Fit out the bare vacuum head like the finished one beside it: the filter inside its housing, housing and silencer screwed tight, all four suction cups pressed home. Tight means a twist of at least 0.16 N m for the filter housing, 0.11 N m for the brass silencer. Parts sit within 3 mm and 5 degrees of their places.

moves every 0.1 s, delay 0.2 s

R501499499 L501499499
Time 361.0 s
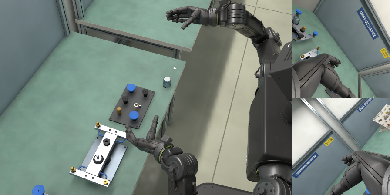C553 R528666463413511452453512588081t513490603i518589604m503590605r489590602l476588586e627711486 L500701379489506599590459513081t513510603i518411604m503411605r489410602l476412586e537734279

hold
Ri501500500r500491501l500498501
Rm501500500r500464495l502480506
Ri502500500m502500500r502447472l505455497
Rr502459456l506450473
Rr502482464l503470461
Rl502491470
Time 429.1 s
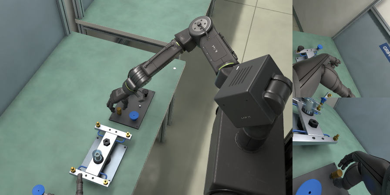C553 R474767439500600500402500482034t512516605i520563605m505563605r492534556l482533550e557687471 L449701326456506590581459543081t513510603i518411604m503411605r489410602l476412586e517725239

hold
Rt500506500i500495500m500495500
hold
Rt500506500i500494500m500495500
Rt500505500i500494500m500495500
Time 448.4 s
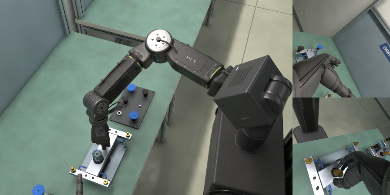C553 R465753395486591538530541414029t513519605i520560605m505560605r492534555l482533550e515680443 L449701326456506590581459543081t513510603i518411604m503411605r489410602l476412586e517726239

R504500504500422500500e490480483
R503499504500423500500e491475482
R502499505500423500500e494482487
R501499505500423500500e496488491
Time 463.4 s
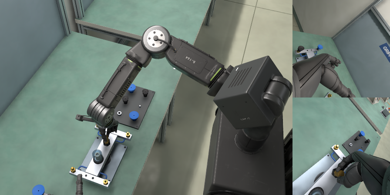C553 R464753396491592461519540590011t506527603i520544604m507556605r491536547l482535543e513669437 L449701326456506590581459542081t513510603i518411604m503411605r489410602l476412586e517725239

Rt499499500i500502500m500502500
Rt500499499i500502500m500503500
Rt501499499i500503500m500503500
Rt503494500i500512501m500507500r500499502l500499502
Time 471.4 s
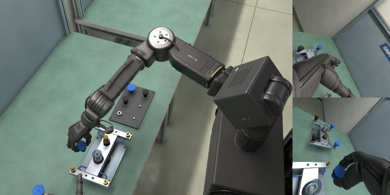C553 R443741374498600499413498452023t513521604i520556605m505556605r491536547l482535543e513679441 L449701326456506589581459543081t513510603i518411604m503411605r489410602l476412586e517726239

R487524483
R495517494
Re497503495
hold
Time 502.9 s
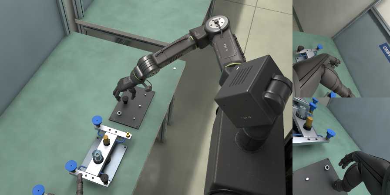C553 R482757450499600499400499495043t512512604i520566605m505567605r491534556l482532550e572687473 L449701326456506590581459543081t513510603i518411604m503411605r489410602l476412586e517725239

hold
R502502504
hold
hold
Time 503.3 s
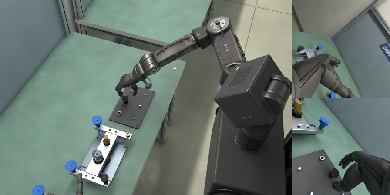C553 R483761455500600499400500500043t512512604i520566605m505567605r491534556l482532550e573688473 L449701326456506590581459543081t513510603i518411604m503411605r489410602l476412586e517725239

hold
R495509499
R490519499501500501500e479502499
R490526500
R493526500
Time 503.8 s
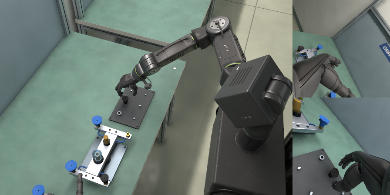C553 R482763455500600500400500500043t512512604i520566605m505567605r491534556l482532550e571689473 L449701326456506590581459543081t513510603i518411604m503411605r489410602l476412586e517725239

R498518500
hold
R501503499
hold
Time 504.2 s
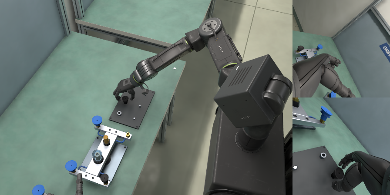C553 R480770455500600500400500500043t512512604i520566605m505567605r491534556l482532550e567690473 L449701326456506590581459543081t513510603i518411604m503411605r489410602l476412586e517725239

hold
hold
Rt500503500i500498500m500498500
Rt500505500i500496500m500496500
Ri500496500
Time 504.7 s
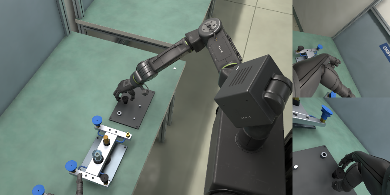C553 R480770455500600500400500500042t512512604i520566605m505566605r491534556l482532550e567690473 L449701326456506590581459543081t513510603i518411604m503411605r489410602l476412586e517725239

Rt500504500i500496500m500496500
Rt500504500i500496500m500496500
Ri500496500m500496500
Rt500503500i500496500m500496500
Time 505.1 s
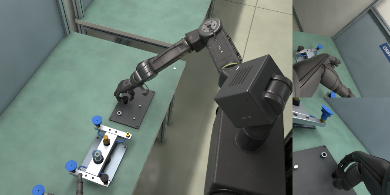C553 R480770455500600500400500500031t512518604i520561605m505561605r491534556l482532550e567690473 L449701326456506590581459543081t513510603i518411604m503411605r489410602l476412586e517725239

Rt500503500i500496500m500496500
Rt500503500i500496500m500496500
Rt500503500i500496500m500496500
Rt500503500i500496500m500496500
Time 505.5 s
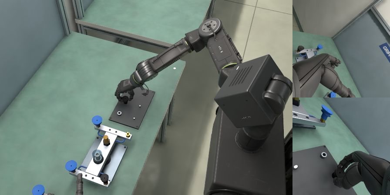C553 R480770455500600500400500500022t513521604i520556605m505556605r491534556l482532550e567690473 L449701326456506590581459543081t513510603i518411604m503411605r489410602l476412586e517725239

Rt500499500i500496500m500496500
Rt500502500i500499500m500500499
Rt501508498i500499499m500499499r500500498l500501499
Rt501513497i499497499m500497499l501500498
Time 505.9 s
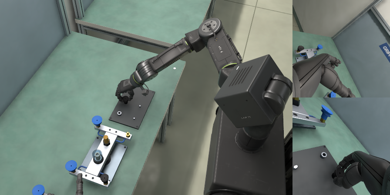C553 R480770455500600500400500500020t512521604i520553605m505553605r491534556l482532550e567690473 L449701326456506590581459543081t513510603i518411604m503411605r489410602l476412586e517725239

Ri499496498r500500497l501500498
R501497499i499494498m500494498l501500498
R501487497500499500500i499493498m500493498r500500498l501500498
R501475492500497500500r500500498l501500498
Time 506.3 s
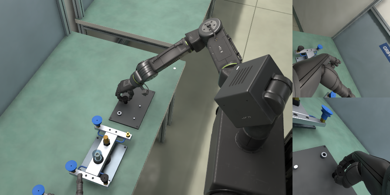C553 R480770455500600500400500500016t513525604i519553605m505553605r492534553l482533548e567690473 L449701326456506590581459543081t513510603i518411604m503411605r489410602l476412586e517725239

R502468480500490500500m500495498r500500498l500500498
R504466466500484501500
R505469456500479501500i500495499r500500498l500500498
R505471452499477501500
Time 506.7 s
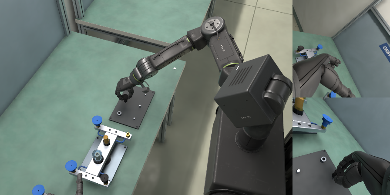C553 R480762450499600501400499492015t513525604i519552605m505552605r492533551l482533546e569688473 L449701326456506590581459543081t513510603i518411604m503411605r489410602l476412586e517725239

R505474450499475501500t500510498r500501498l500501498
R506477450499475501500
R506479449499475501500e487493500
R506480449499475501500t501511497i499494498m499494498r500501499l500501499e484492499
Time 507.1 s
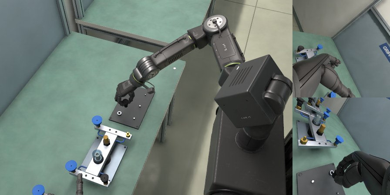C553 R482753436498600500406498467014t512525604i520551605m505552605r492534548l482534543e569686473 L449701326456506590581459543081t513510603i518411604m503411605r489410602l476412586e517725239

R505482449499475501500e481491498 Le500499500
R505484449499475501500
R505487450499475501500
R506490452499477501500r499501499
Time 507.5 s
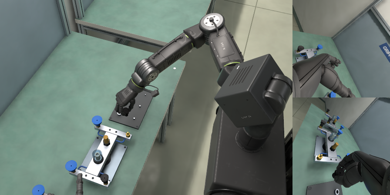C553 R484748420497600499418497443014t512525604i520551605m505552605r492535547l482535543e564684473 L449701326456506590581459543081t513510603i518411604m503411605r489410602l476412586e518725239

R505499460499481501500
R504507471499486500500
R503509483499492500500
R502506492499496500500
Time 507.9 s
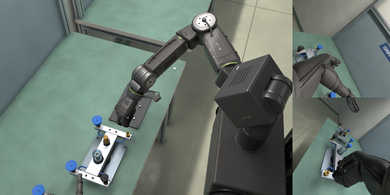C553 R485746406497600498433496426014t512525604i520551605m505552605r491536547l482535542e556683471 L449701326456506590581459543081t513510603i518411604m503411605r489410602l476412586e517725239

hold
hold
hold
R501502498501500501500
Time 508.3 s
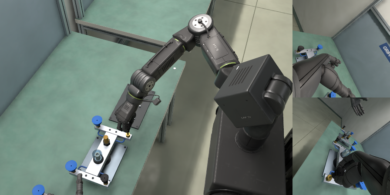C553 R486748404497600497435495424015t512525604i520551605m504552605r491536547l482535542e555684471 L449701326456506590581459543081t513510603i518411604m503411605r489410602l476412586e517725239

R502504498502500501500
R502506498
R502507499502500501500
R502507499
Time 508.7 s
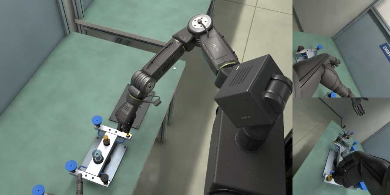C553 R486749404496600498435496424015t512524604i520552605m504552605r491536547l482535542e554684470 L449701326456506590581459543081t513510603i518411604m503411605r489410602l476412586e517725239

R502507499
hold
hold
R501501500
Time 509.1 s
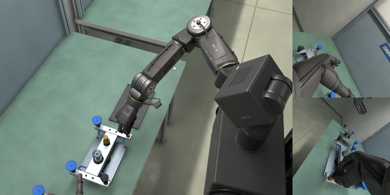C553 R486751404495600499435496424016t512524604i520552605m504552605r491536547l482535542e554685470 L449701326456506590581459543081t513510603i518411604m503411605r489410602l476412586e517725239

hold
hold
R501503500t502514496i498493498m501492497
R501506500t503518494i498492497m500491496
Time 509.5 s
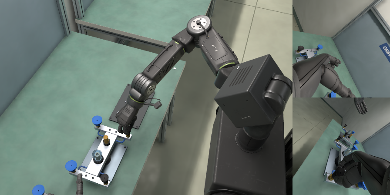C553 R486751404495600499435496424016t512524604i520552605m504552605r491536547l482535542e554685470 L449701326456506590581459543081t513510603i518411604m503411605r489410602l476412586e517725239

R501509500i498491497e495500499
R501511500t502518494
R501511500
R501512500
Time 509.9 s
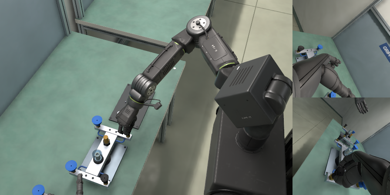C553 R486753404495600499435496424015t513525604i520552605m504552605r491536547l482535542e553685470 L449701326456506590581459543081t513510603i518411604m503411605r489410602l476412586e517725239

hold
hold
R501504500
R501500500
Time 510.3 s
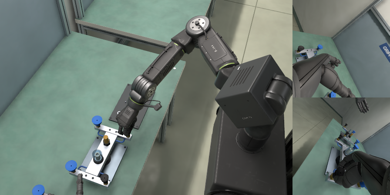C553 R486754404495600499435496424015t513524604i520551605m504552604r491536547l482535542e553685470 L449701326456506590581459542081t513510603i518411604m503411605r489410602l476412586e517725239

R501498500
R501496500
R501496500
hold
hold
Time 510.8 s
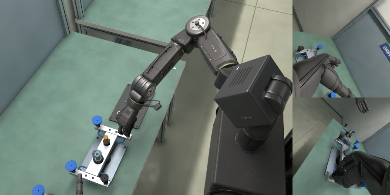C553 R486754404496600499435497424015t513525604i520552605m504552605r491536547l482535542e553685470 L449701326456506590581459543081t513510603i518411604m503411605r489410602l476412586e517725239

hold
Rt500509498i499495499m500495498
Rt500499500i500499500m500499500
Ri500501500m500501500
Rt500499500i500501500m500502500
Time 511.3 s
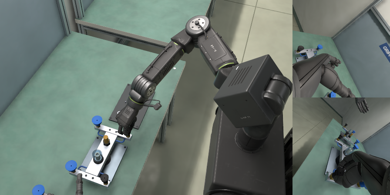C553 R486754404495600499435496424017t513524604i520553606m504553606r491536547l482535542e553685470 L449701326456506590581459543081t513510603i518411604m503411605r489410602l476412586e517725239

Rt500499499i500502499m500502499
Rt500498499i500502499m500502499
Rt500492500i500510500m500509500r500500502l500500501
Rt499485500i500517500m501516499r500499503l500499504
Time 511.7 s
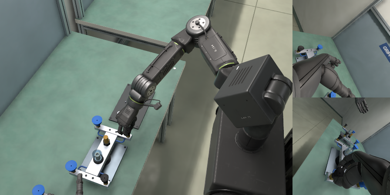C553 R486753404495600499435496424022t513521604i520555605m504556605r491536547l482535542e553685470 L449701326456506590581459543081t513510603i518411604m503411605r489410602l476412586e517725239

Rt499488500i500514500m501513500r500498506l500499503
Rt500494500i500507500r500499503l501499505
Ri500501500m500501500
Rr500500502l501499503
